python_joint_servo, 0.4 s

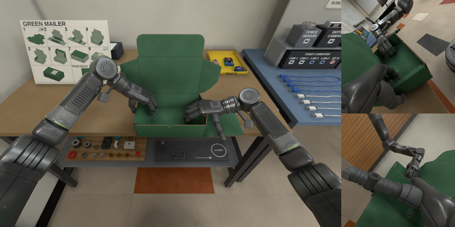R joints 57 28 -37 69 109 -77 -76, 561 -94 781, 2 51 -86, -3 86 51, 63, tips 122 2 32, 21 80 125, 4 80 125, -13 81 122, -28 83 109. L joints 72 24 -44 72 82 -88 -56, 586 111 815, 6 2 -100, -1 100 2, 36, tips 15 -23 123, 21 -74 125, 4 -74 125, -13 -74 122, -28 -75 109. Torso joints 180. Base. Head 0 37. Camera 161 0 1262, 69 0 -73, 0 -100 0
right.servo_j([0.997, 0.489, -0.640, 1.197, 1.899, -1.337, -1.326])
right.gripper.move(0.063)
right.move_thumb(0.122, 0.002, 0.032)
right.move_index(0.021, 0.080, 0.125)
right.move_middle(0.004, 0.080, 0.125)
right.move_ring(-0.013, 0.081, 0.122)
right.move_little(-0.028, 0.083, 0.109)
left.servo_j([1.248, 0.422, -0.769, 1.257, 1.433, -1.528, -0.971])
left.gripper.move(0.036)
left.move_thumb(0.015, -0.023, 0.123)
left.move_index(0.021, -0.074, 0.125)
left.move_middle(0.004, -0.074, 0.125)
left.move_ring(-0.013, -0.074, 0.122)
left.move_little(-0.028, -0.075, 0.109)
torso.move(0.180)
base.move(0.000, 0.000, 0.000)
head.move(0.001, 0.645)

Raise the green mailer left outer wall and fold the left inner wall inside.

right.servo_j([0.989, 0.471, -0.644, 1.153, 1.909, -1.351, -1.344])
right.gripper.move(0.064)
right.move_thumb(0.122, 0.001, 0.032)
right.move_index(0.021, 0.079, 0.125)
right.move_middle(0.004, 0.081, 0.124)
right.move_ring(-0.013, 0.082, 0.122)
right.move_little(-0.027, 0.083, 0.109)
left.servo_j([1.261, 0.432, -0.776, 1.243, 1.425, -1.548, -0.986])
left.gripper.move(0.002)
left.move_thumb(0.016, -0.044, 0.118)
left.move_index(0.020, -0.058, 0.122)
left.move_middle(0.004, -0.065, 0.123)
left.move_ring(-0.013, -0.066, 0.122)
left.move_little(-0.028, -0.068, 0.109)
